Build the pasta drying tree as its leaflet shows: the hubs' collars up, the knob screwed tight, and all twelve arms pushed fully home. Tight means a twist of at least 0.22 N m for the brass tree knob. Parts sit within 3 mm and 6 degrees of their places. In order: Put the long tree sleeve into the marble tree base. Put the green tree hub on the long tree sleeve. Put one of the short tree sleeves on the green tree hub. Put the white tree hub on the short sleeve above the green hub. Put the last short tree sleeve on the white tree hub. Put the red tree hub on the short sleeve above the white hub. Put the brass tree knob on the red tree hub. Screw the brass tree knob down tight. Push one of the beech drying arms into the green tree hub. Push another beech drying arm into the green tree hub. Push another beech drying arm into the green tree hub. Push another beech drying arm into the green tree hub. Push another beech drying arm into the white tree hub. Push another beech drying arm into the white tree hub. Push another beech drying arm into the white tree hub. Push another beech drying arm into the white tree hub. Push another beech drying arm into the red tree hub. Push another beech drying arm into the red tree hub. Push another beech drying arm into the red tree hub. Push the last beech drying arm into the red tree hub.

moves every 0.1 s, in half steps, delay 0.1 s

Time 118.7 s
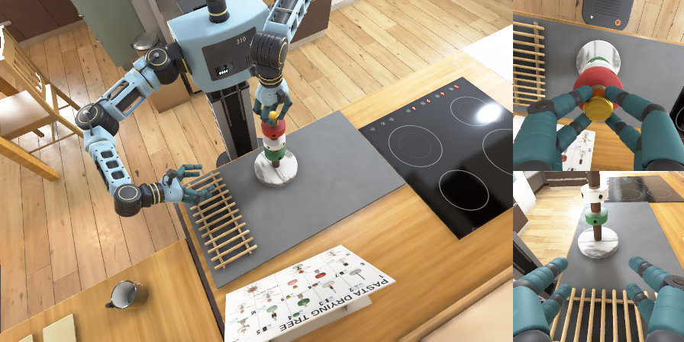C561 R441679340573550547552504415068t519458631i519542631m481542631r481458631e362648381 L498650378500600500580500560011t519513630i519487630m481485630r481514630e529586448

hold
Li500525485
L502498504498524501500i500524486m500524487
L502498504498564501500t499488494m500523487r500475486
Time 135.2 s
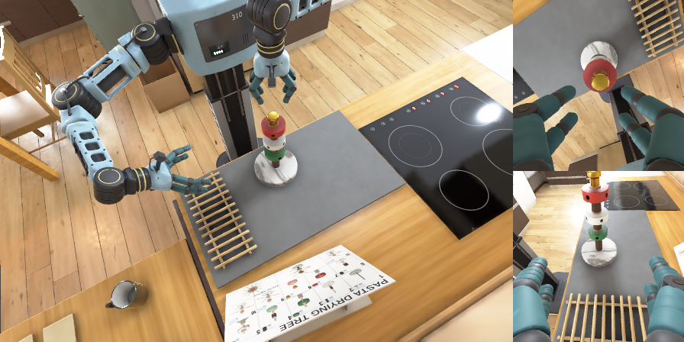C561 R440660341571554545552504414111t519435632i519565631m481564631r481435631e361626382 L500629379499600498400500503050t519533631i519467631m481466631r481533631e550587438

R482608551457504562500t500510500i500489500m500489500r500511500 L613514567473534514500t500519500i500481500m500481500r500519500
R479628559448506568500t500511500i500489500m500489500r500511500 L623518576469538515500t500524500i500476500m500476500r500524500
R475638565445508565500t500511498i500489498m500488495r500511496 L625522586465542515500e608572663
R471638569442508557500t500510493i500489493m500489490r500511491 L621524592459542515500e590586688
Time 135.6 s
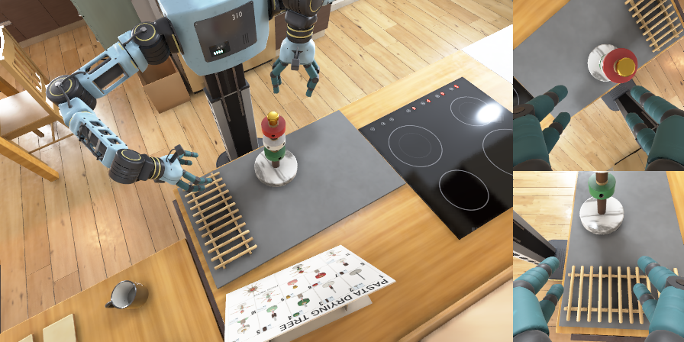C561 R437677348551581529549501413085t519449632i519551631m481550631r481449631e356625386 L516631388491598485402494520080t519549632i519453632m481453632r481547632e568593455

R462634575444508548500t500513485i500488486m500485484r500514485 L613526602452542516500e564598712
R460626580447508538500t500515483i500484483m500485484r500515484 L607526609447542518500e529608733
R462610575453508528500t500513486i500487485m500488487r500513486 L601528616442542522500
R469594565463506520500t500509490i500490489m500491491r500510490 L597528622439538526500
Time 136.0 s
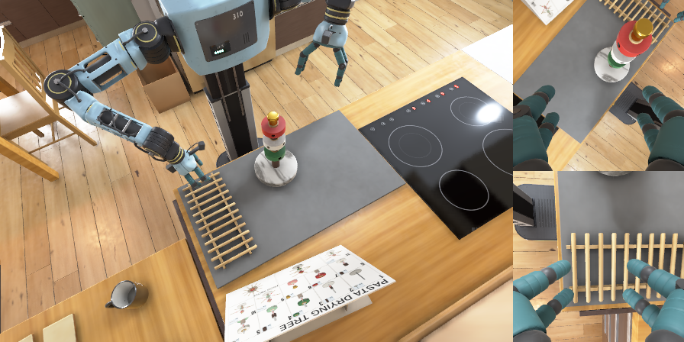C561 R431700358524597499546488412053t519466619i519536621m481533618r481465619e352625392 L535635402476590464411494544099t519558631i519442631m481442631r481557631e581609488

R476574547471504514500t500508495i500492493m500492495r500509494 L593532623438534528500e403594723
R483562531481504510500t500509497i500492496m500491497r500509497 L589534619438528533500e386584683
R488554518486502508500t500509499i500490498m500491499r500509499 L580534607439518537500
R491546510t500503499i500496498m500496498r500503498 L568536593444510537500
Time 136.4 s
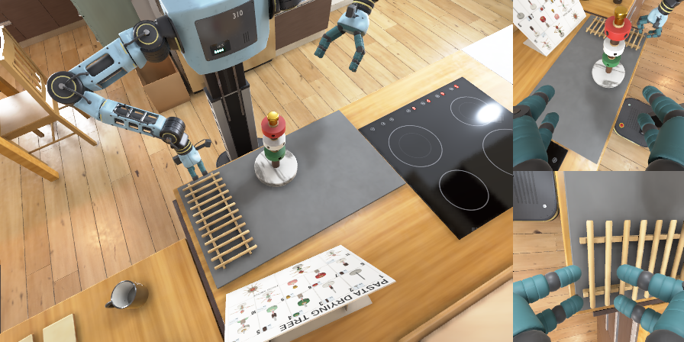C561 R426714367514597481545476414030t519478609i519524610m481523610r481477610e351628393 L550640422454568443422500563100t519558631i519442631m481442631r481558631e568625525

R495532504495500504500t500507496i500490494m500490494r500510494 L552534576453502533500
R496516502t500502499i500497498m500497498r500504498 L539530562462496527500
Rt500506497i500492496m500492496r500509496 L530526550471494523500
Rt500500501i500499501m500500501r500500501 L526522541477494518500
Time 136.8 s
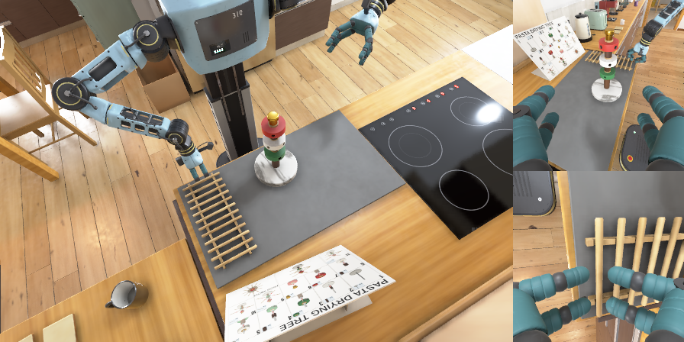C561 R426720368512597477545474414014t519485607i519515606m481514606r481486606e353630391 L559645435441540429424504565100t519558631i519442631m481442631r481558631e553634539

Rt500503499i500495499m500495499r500505499 L516516528486496513500
Rt500497503i500503504m500504504r500496504 L508508514
Rr500496503
hold
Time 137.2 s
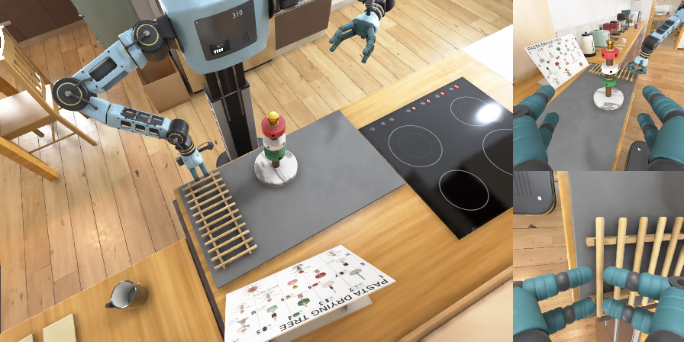C561 R425720368512597477545474414010t519486608i519513607m481512607r481488607e353630391 L563647440441526424422504562100t519558631i519442631m481442631r481558631e548638542

hold
hold
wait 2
R498500501 L496500500
hold
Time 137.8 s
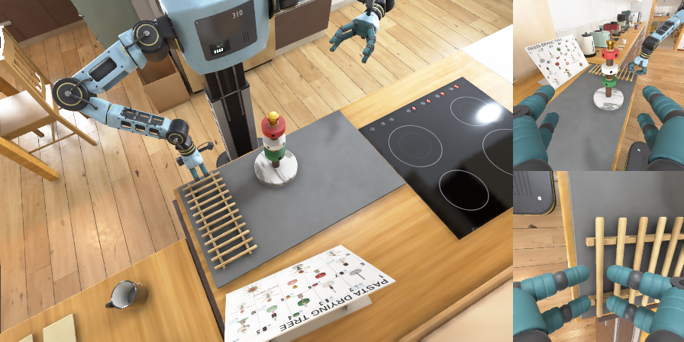C561 R426720368512597477545474414015t519484609i519516609m481516609r481484609e353630391 L563647440441527424422504562100t519558631i519442631m481442631r481558631e548638542

hold
hold
R498504501
R500520496499502498500
R504538490
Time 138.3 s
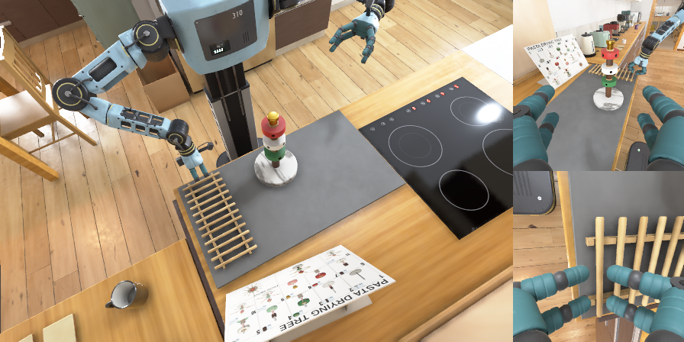C561 R425721368512597477545474414015t519484609i519516609m481516609r481484609e353630391 L562647440441527424422504562100t519558631i519442631m481442631r481558631e548638542

R505550487
R505550487
R504540490
R504528494t500505500i500495500m500495500r500505500
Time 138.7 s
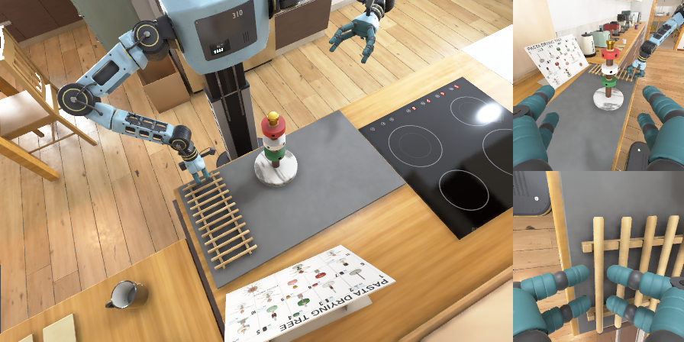C561 R426728366512597477544474414015t519484609i519516609m481516609r481484609e356634389 L562647440441527424422504562100t519558631i519442631m481442631r481558631e548638542

R501516497
R500510500t500505500i500495500m500495500
R498504501t500501499i500498499m500498499r500502499
Rt500503497i500495496m500495496r500504497
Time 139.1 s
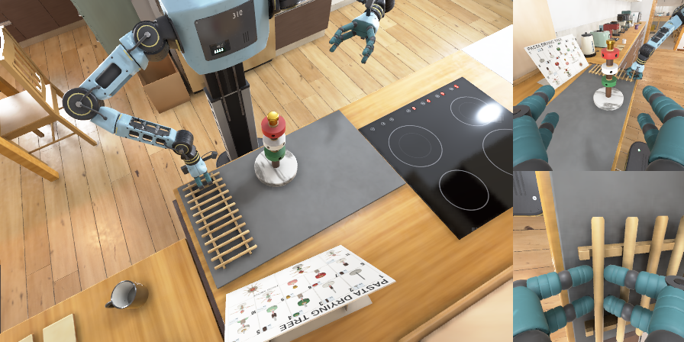C561 R427731365512596477544474414007t519489609i519512609m481512609r481488609e357636387 L562647440441527424422504562100t519558631i519442631m481442631r481558631e548638542

Rt500504496i500492494m500492494r500507495
hold
hold
R506480498502502499500t500504498
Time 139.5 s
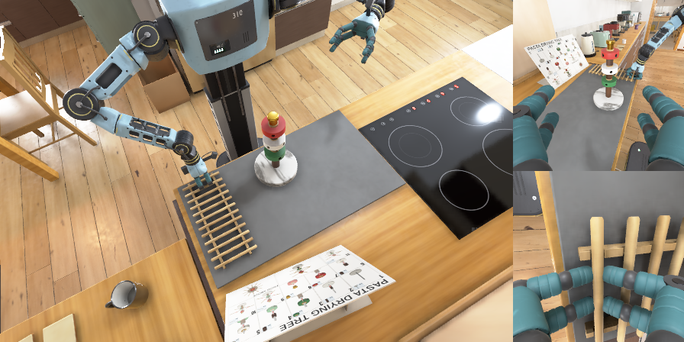C561 R427732365512596477544474414004t519489608i519510608m481510608r481489608e357636387 L562647440441527424422504562100t519558631i519442631m481442631r481558631e548638542

R514460496502506499500
R537446489506518500500
R559444480509530501500
R591452468513544501500e572522439
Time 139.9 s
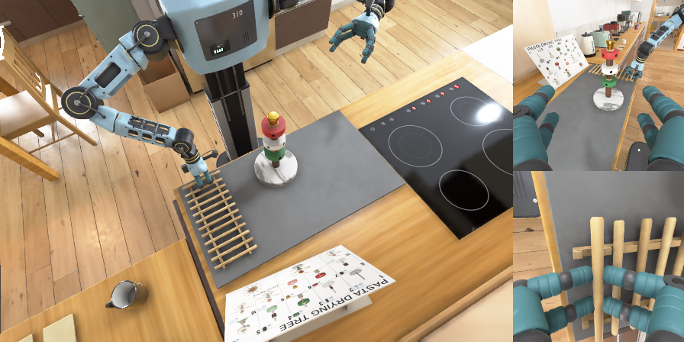C561 R429727364512597477541475412004t519489608i519510608m481510608r481489608e358635387 L562647440441527424422504562100t519558631i519442631m481442631r481558631e548638542

R617464457518554501500
R634474452520562500500
R642480451521566498500
R644480456520570496500
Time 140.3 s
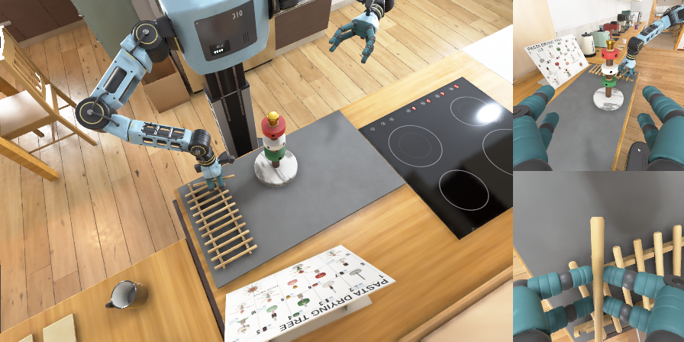C561 R445721358506599484515483403004t519489608i519510608m481510608r481489608e372640376 L562647440441527424422504562100t519558631i519442631m481442631r481558631e548638542

R644478461521572493500t500503498i500495497m500495496
R642468466521574493500
R640460471521574493500
R638450476520574496500e637500490
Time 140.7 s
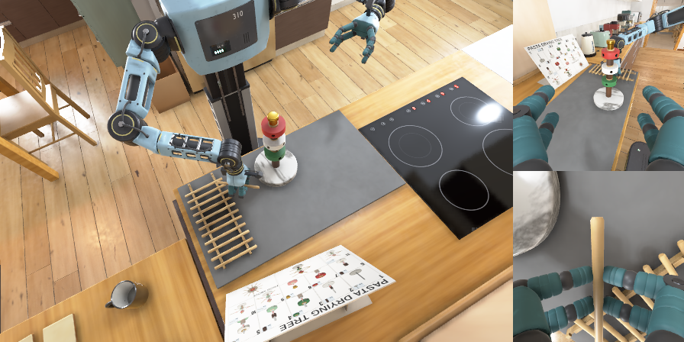C561 R469717351503600495475496403004t519489608i519510608m481510608r481490608e394646369 L562647440441527424422504562100t519558631i519442631m481442631r481558631e548638542

R636444482518574497500e638490498
R634444482514572496500e636482508
R628450485511568495500e631480518
R609460486507558495500
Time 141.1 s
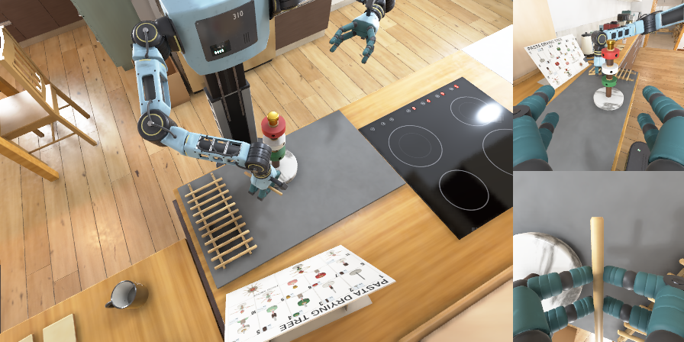C561 R495708347505600506434508425004t519489608i519510608m481510608r481490608e423644369 L563647440441527424422504562100t519558631i519442631m481442631r481558631e548638542

R589470490502546495500
R569478493498536496500
R553486497497530497500
R537492506497524497500
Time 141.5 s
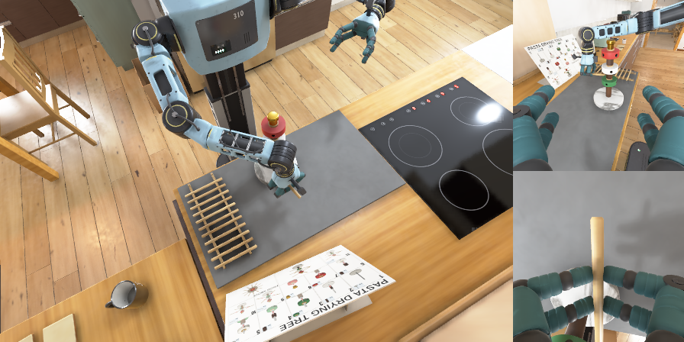C561 R509704346508599507418511444004t519489608i519510608m481510608r481490608e434642372 L563647440441527424422504562100t519558631i519442631m481442631r481558631e548638542

R524498511498518496500
R512500512499512498500
R503500507499506498500
hold
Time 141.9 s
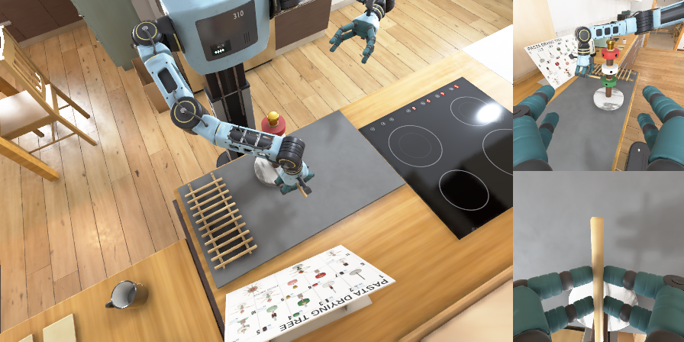C561 R515703347510599506412511454004t519489608i519510608m481510608r481490608e439641374 L563647440441527424422504562100t519558631i519442631m481442631r481558631e548638542

hold
hold
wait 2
R494500500
hold
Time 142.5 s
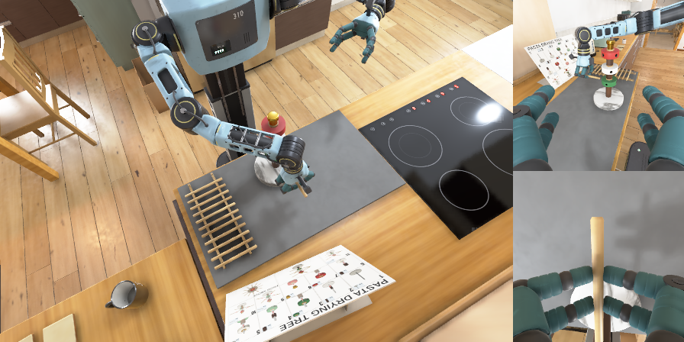C561 R515703347510599505412511454004t519489608i519510608m481510608r481490608e439642374 L563647440441527424422504562100t519558631i519442631m481442631r481558631e548638542

hold
R496498502
R496498502
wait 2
R495498504
R492498508497502499500
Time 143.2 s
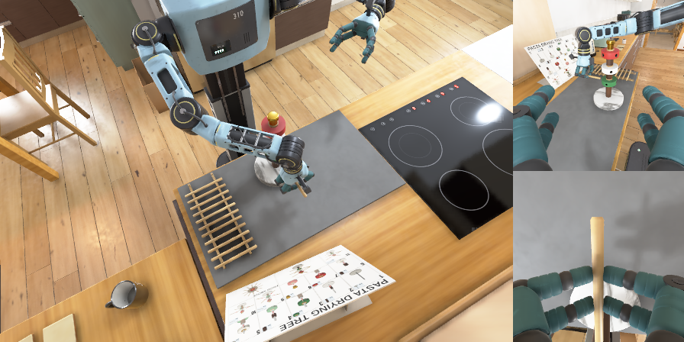C561 R515703347510599505412511454004t519489608i519510608m481510608r481490608e438642374 L563647440441527424422504562100t519558631i519442631m481442631r481558631e548638542

R490498513
R488498518
R486500523
R485500526
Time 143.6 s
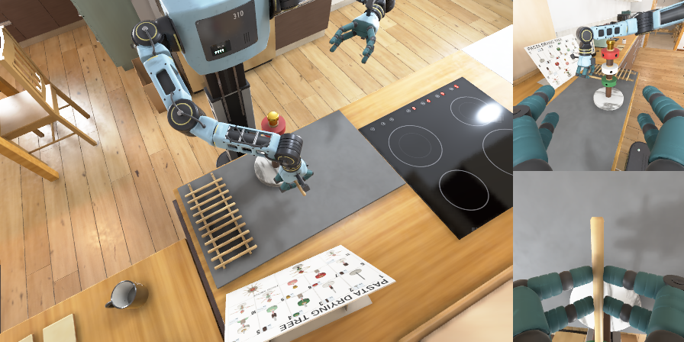C561 R514703348511599504411511455004t519489608i519510608m481510608r481490608e436643373 L563647440441527424422504562100t519558631i519442631m481442631r481558631e548638542

R483498527
R483498527
R486498523
R488500518
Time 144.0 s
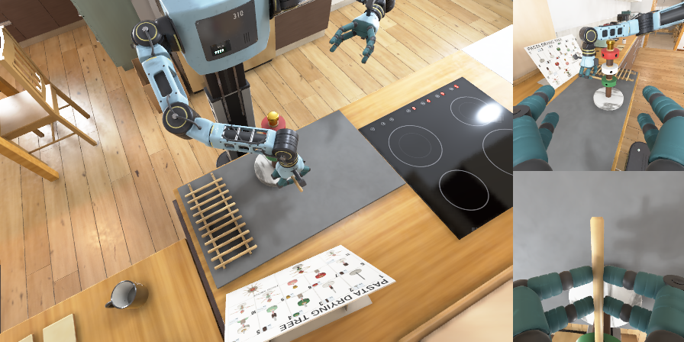C561 R512703352511599503411511455004t519489608i519510608m481510608r481490607e432644372 L563647440441527424422504562100t519558631i519442631m481442631r481558631e548638542

hold
R494498507t500502499i500496497m500496498r500505496
Rt500501500i500499499m500499499r500502499
R496498502t500499500i500501500m500501500r500499500
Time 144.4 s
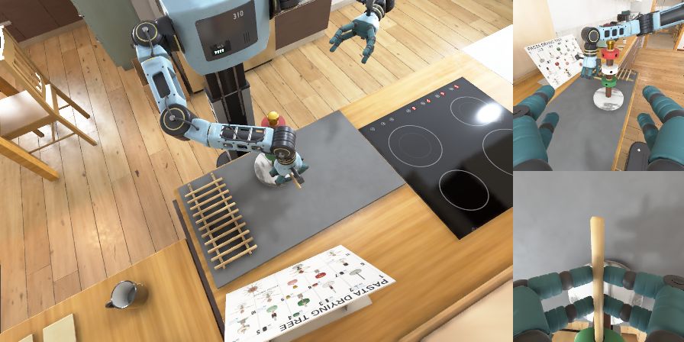C561 R511703354511599504411511455004t519489608i519510608m481510608r481490607e430645372 L563647440441527424422504562100t519558631i519442631m481442631r481558631e548638542

Rt500497500i500503500m500503500r500497500
Rt500495500i500505500m500505500r500495500
Rt500492500i500508500m500508500r500492500
Rt500494501i500506501m500506501r500494501
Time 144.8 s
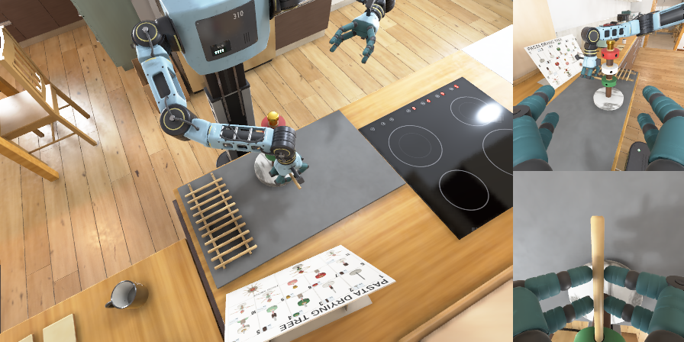C561 R510703355511599504411511455012t519486608i519514608m481514608r481486608e430645372 L562647440441527424422504562100t519558631i519442631m481442631r481558631e548638542

hold
hold
R488480498500498500500e494486492
R476462495501494502500t500501500i500499500m500499500r500501500
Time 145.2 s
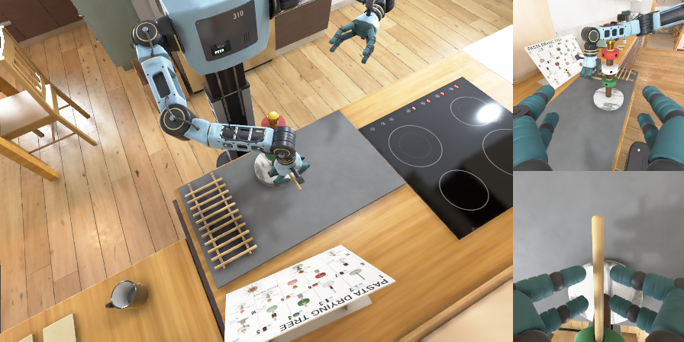C561 R511703354511599504411511455021t519481609i519519609m481519609r481481609e430645372 L563647440441527424422504562100t519558631i519442631m481442631r481558631e548638542

R453452485500484504500t500502499i500497499m500497499r500503499
R429456476499472507500t500503500i500497500m500497500r500503500
R396472466497458512500t500502499i500496498m500496498r500503499
R372490459493448514500t500500501i500500501m500500501r500500501
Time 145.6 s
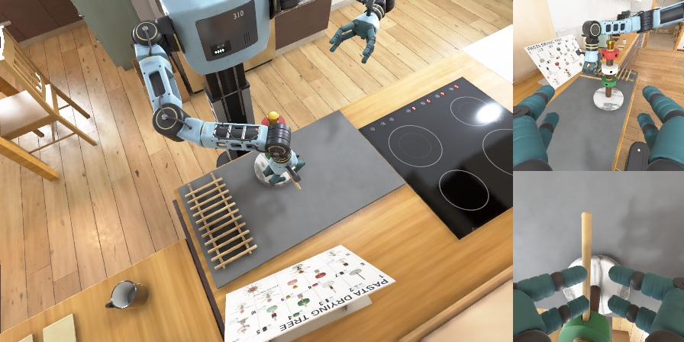C561 R503696352508600504416509446017t519483608i519516608m481516609r481484608e422641368 L563647440441527424422504562100t519558631i519442631m481442631r481558631e548638542

R354512462485436517500t500502499i500497498m500497498r500503498e393488482
R346530474478428516500t500501501i500501501m500501501r500500501e377490491
R345548494469420513500
R348560515463414509500
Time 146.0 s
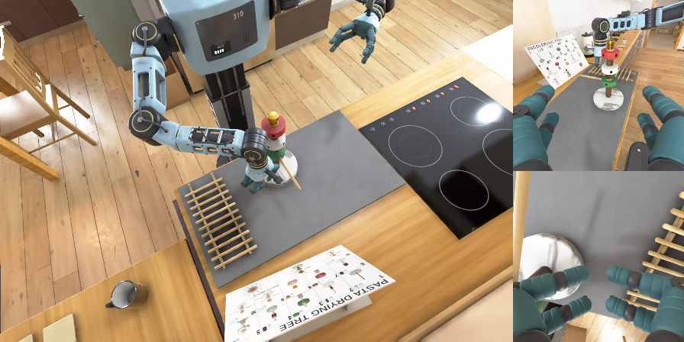C561 R483697346500600498435499424014t519484608i519515608m481515608r481485608e408640366 L562647440441527424422504562100t519558631i519442631m481442631r481558631e548638542

R349564533466410506500
R351560548471408504500
R353552558480410504500
R358544560488414507500
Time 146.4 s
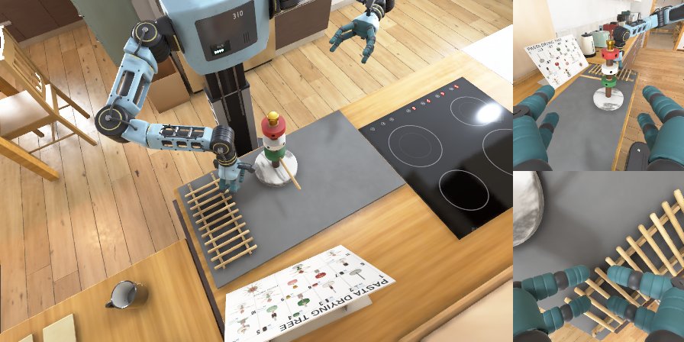C561 R456708350504597476486477404015t519484609i519516609m481516609r481484609e376638373 L562647440441527424422504562100t519558631i519442631m481442631r481558631e548638542

R374536556493424509500
R394532547495434509500
R417530535496450506500
R437528527498462505500
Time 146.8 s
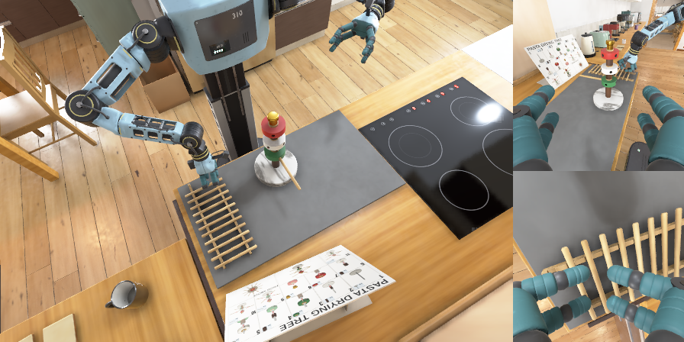C561 R438714357510596474524473407015t519484609i519516609m481516609r481484609e362634382 L562647440441527424422504562100t519558631i519442631m481442631r481558631e548638542

R455530517498472505500
R469532509499480503500
R482526503499488503500
hold
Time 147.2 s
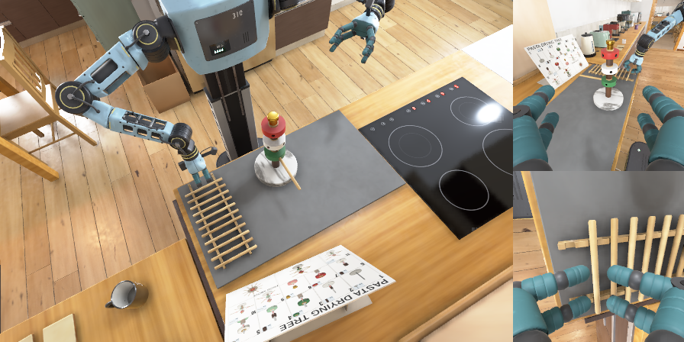C561 R429719361513596475542472414015t519484609i519516609m481516609r481484609e356632388 L562647440441527424422504562100t519558631i519442631m481442631r481558631e548638542

hold
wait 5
R501500502
hold
hold
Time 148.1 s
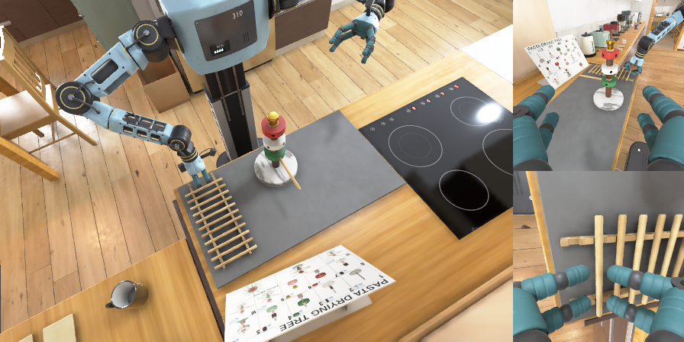C561 R428721361512596475544472415015t519484609i519516609m481516609r481484609e356632388 L562647440441527424422504562100t519558631i519442631m481442631r481558631e548638542

R500498500
hold
hold
R503518497499500498500
R505538491
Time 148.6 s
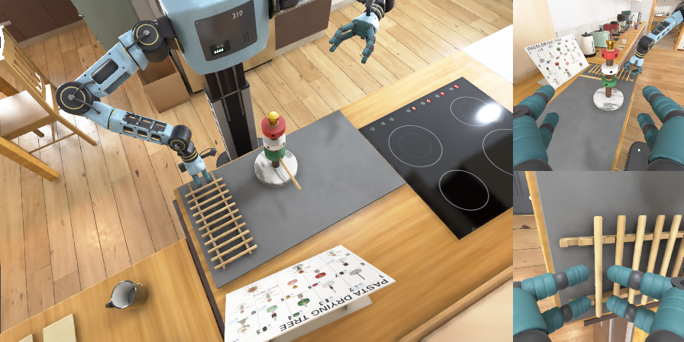C561 R429721361512596475544472415015t519484609i519516609m481516609r481484609e356632388 L562647440441527424422504562100t519558631i519442631m481442631r481558631e548638542

R506550489
R506552489
R505542491
R502528495t500505500i500495500m500495500r500505500e514508487
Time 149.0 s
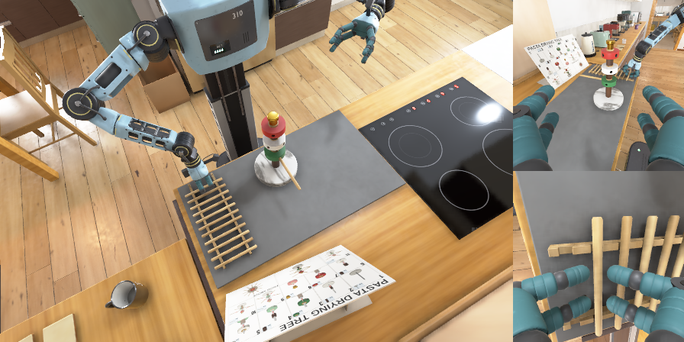C561 R430728358513596475544472415015t519484609i519516609m481516609r481484609e358635386 L562647440441527424422504562100t519558631i519442631m481442631r481558631e548638542

R499516498
Rr500505500
R500504500t500501499i500498499m500498499r500502499
Rt500503498i500496497m500496497r500504497
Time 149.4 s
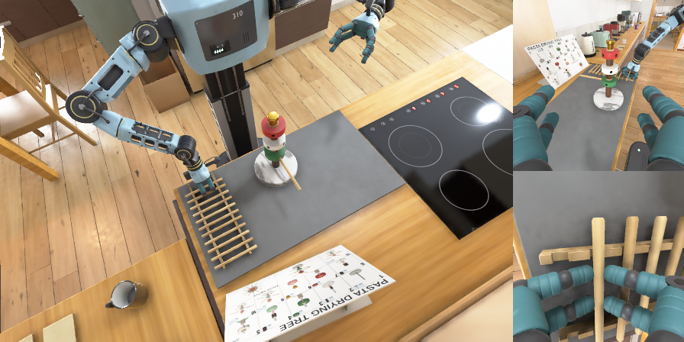C561 R430731358513596475544472415007t519489609i519512609m481512609r481489609e360637384 L562647440441527424422504562100t519558631i519442631m481442631r481558631e548638542

Rt500505496i500493495m500493495r500507495
Ri500493495m500493495r500507495
hold
Ri500494496m500494496
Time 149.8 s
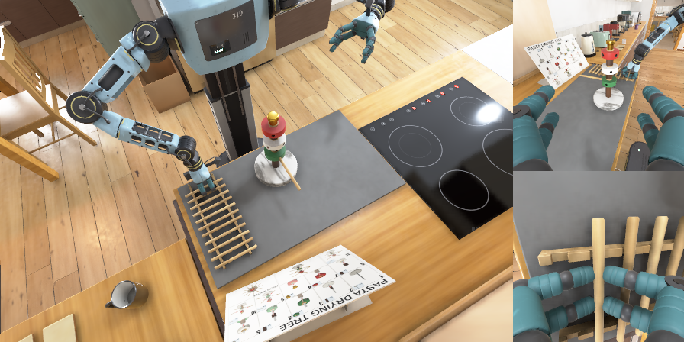C561 R430732358513596475544472415005t519490608i519511608m481511608r481490608e361637384 L562647440441527424422504562100t519558631i519442631m481442631r481558631e548638542

R504486498t500503498
R512466497
R534442488501502497500
R564426477503504497500
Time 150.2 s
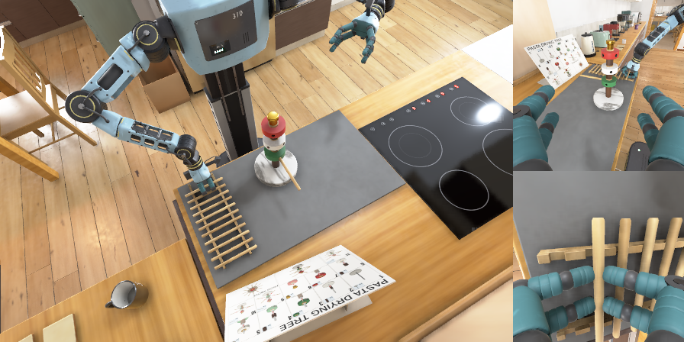C561 R431729357513596475544472415005t519490608i519511608m481511608r481490608e360636384 L562647440441527424422504562100t519558631i519442631m481442631r481558631e548638542

R595418464503504497500
R618422456505504496500
R632428453505506496500
R640434451504506494500
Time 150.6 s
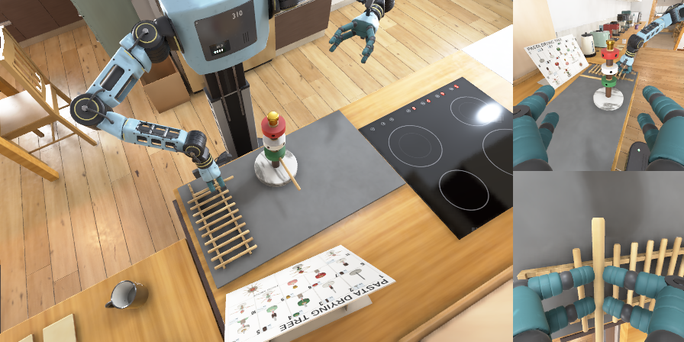C561 R447716351514596476541473413005t519490608i519511608m481511608r481490608e367636379 L562647440441527424422504562100t519558631i519442631m481442631r481558631e548638542

R642440451504506494500e617504442
R643442453501504493500
R646444460501504493500
R649444467
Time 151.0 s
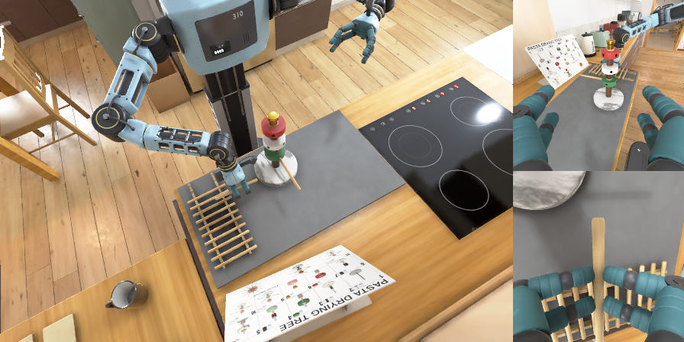C561 R470707343516596478538474411005t519490608i519511608m481511608r481490608e385638369 L562647440441527424422504562100t519558631i519442631m481442631r481558631e548638542

R651446482500502496500
R651446497500500496500
R650448517498496496500e638484502
R646450538497492497500e634480513
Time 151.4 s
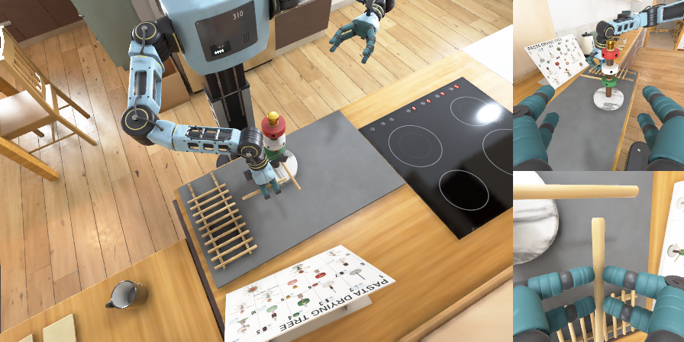C561 R498697341518596480537474411005t519490608i519511608m481511608r481490608e413637365 L563647440441527424422504562100t519558631i519442631m481442631r481558631e548638542

R639452561495490498500e629476522
R628456582496486500500
R618462600494484500500
R609468613492484501500
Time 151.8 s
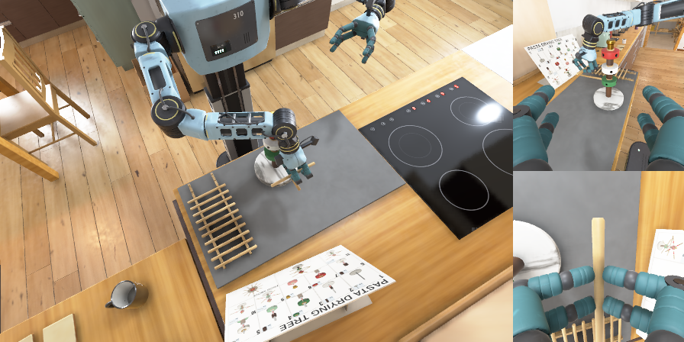C561 R518691350519596479542473413005t519490608i519511608m481511608r481490608e429634368 L563647440441527424422504562100t519558631i519442631m481442631r481558631e548638542

R598478624492486501500
R586488631492488501500
R566504626493492503500e581496557
R541520617494498502500
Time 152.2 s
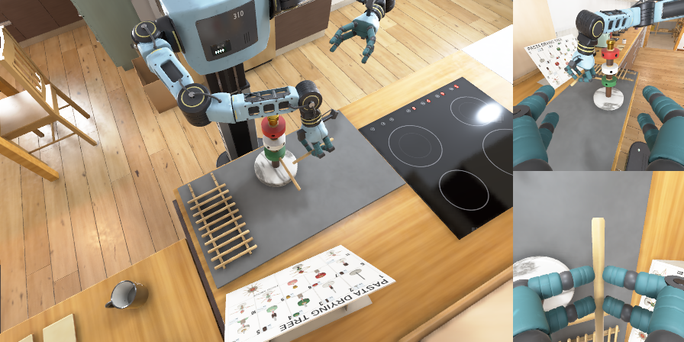C561 R535687370519595477549470418005t519490608i519511608m481511608r481490608e446633376 L563647440441527424422504562100t519558631i519442631m481442631r481558631e548638542

R512536599496504502500
R487550586498510501500
R471556569498512501500
R466552553498512501500
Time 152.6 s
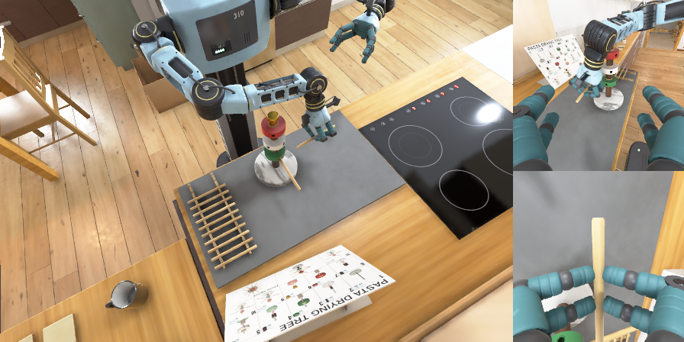C561 R537694386517595474547469418005t519490608i519511608m481511608r481490608e453634382 L563647440441527424422504562100t519558631i519442631m481442631r481558631e548638542

R465544536499510503500
R464536524501508502500
R469528513501506502500
R479516507
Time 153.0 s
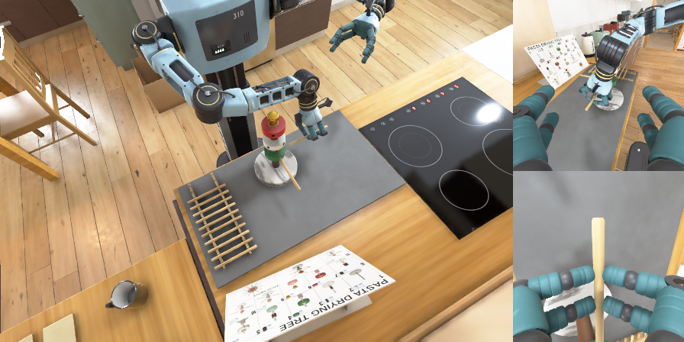C561 R531701392515595472542469415005t519490608i519511608m481511608r481490608e451640382 L563647440441527424422504562100t519558631i519442631m481442631r481558631e548638542

hold
hold
hold
hold
hold
